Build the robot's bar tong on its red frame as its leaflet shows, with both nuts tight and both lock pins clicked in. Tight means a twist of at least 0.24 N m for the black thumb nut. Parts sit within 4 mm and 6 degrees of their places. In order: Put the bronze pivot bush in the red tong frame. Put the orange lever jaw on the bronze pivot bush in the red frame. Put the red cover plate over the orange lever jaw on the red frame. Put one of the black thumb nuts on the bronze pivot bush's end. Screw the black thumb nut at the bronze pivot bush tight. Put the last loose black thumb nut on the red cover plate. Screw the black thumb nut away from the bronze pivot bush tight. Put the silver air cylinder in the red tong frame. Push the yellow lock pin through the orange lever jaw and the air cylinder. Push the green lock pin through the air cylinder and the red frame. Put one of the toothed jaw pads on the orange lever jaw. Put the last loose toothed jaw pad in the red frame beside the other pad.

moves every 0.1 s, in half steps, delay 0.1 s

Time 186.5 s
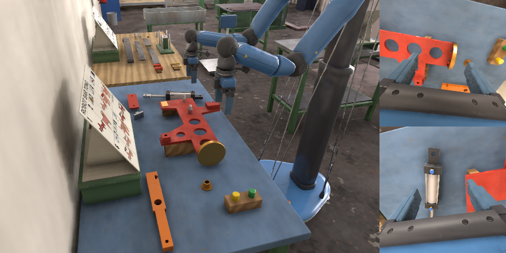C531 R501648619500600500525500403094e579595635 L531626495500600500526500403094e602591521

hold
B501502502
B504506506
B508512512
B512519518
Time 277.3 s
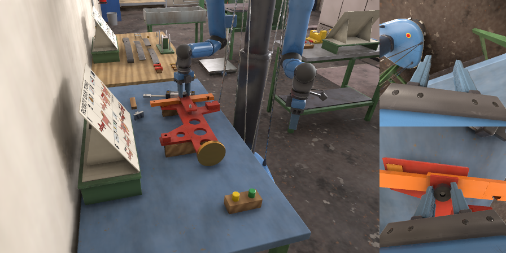C531 R492659589500600500593500538033e538605654 L607652505500600500466500406046e620608583

R501498502500610500500
R501500502500610500500
R500500500500610500500
R501500502500610500500
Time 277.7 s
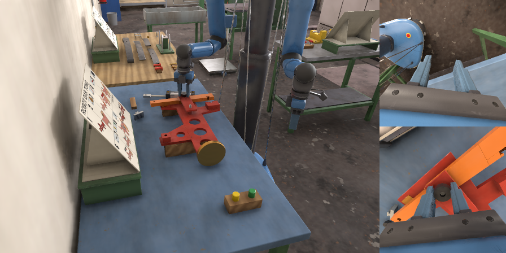C531 R492659589500600500590500455033e538605654 L607652505500600500466500406046e620608583

R501500502500612500500
R501500502500612500500
R500500500500610500500
R500500500500598500500
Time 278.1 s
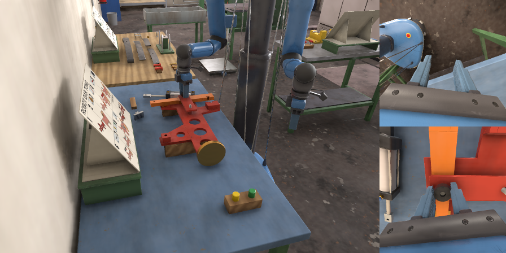C531 R491659589500600500525500403033e538605654 L607652505500600500466500406046e620608583

R502500499500578500500
R502500499500562500500
R502500499499558498500
R502500499499558498500
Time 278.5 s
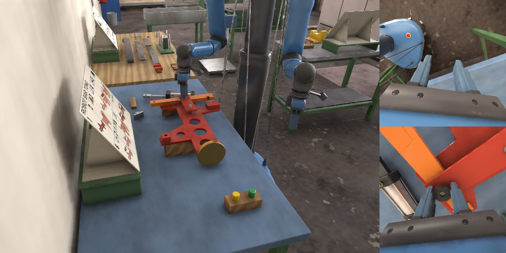C531 R491659589500600500472500404033e538605654 L607652506500600500466500406046e620608583

R500498500500558500500
R500498500500558500500
R500498500500558500500
R500500500500556500500
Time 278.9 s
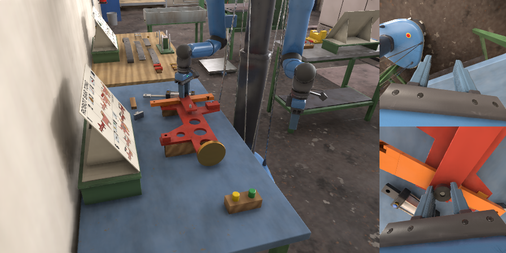C531 R491659589500600500433500426032e538605654 L608652506500600500466500406046e620608583

R500500500500556500500
R500500500500558500500
R501500502500558500500
R501500502500550500500
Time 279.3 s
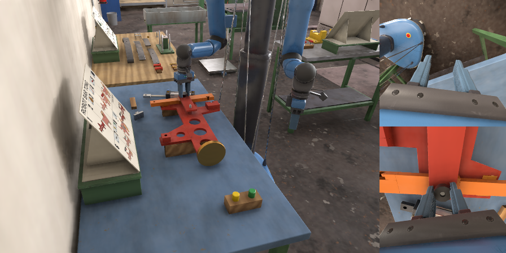C531 R491659589500600500408500461031e538605654 L608652506500600500466500406046e620608583

R500500500500486500500
hold
hold
hold
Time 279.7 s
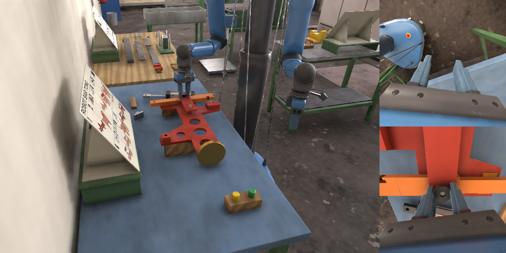C531 R491659589500600500410500456031e538605654 L608652506500600500466500406046e620608583

hold
R500500500500502500500
R501500502500506500500
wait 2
R501500502500504500515
